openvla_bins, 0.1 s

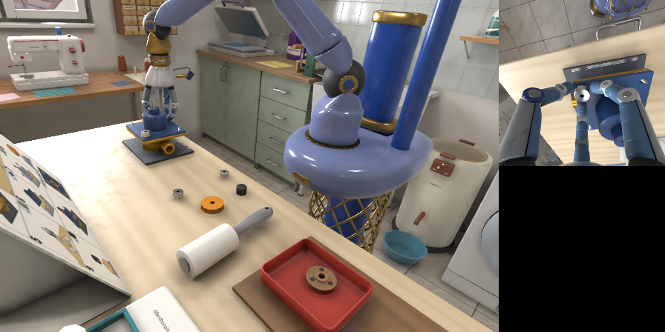R -268 -162 940, -7 88 48, -2 48 -88, 31, tips 0 -23 146, 21 12 147, -21 12 147. Base. Camera 410, 6 -88 -48

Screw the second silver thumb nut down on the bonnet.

128 128 128 128 127 128 57 128 128 128 128 128 128 128 128 128 128 128 128
